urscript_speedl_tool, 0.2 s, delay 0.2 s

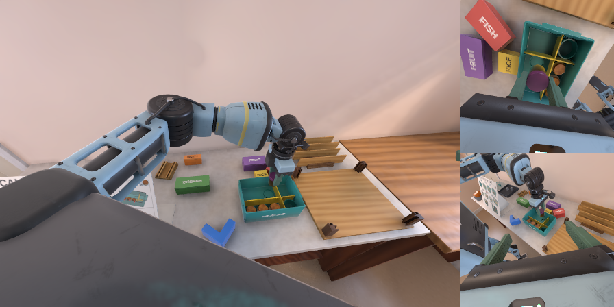R 410 200 160, -70 50 51, 59 -1 81, 110. L 164 455 359, 0 100 0, 12 0 -99, 39. Base. Camera 1445, 0 68 73, 100 0 0

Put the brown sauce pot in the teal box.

speedl(in_tool([0.000, 0.000, 0.000, 0.00, 0.00, 0.00]), a=5) # right
rq_move(0) # right
speedl(in_tool([-0.006, -0.008, 0.107, 0.00, 0.00, 0.00]), a=5) # left
rq_move(171) # left
set_base([0.000, 0.000, 0.00])
